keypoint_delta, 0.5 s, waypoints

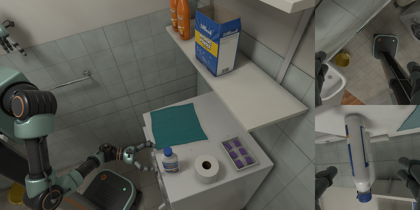R -156 842 431, 97 24 -5, 7 -7 99, 100, tips 0 -59 146, 12 58 147, -12 58 147. L -836 407 882, 0 100 0, 88 0 -48, 126, tips 0 75 145, 12 -74 147, -12 -74 147. Camera 954, -11 73 68, 99 16 0

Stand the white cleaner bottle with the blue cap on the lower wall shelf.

R505508496499476491508492481t500501500i500500500m500500500 L500500500
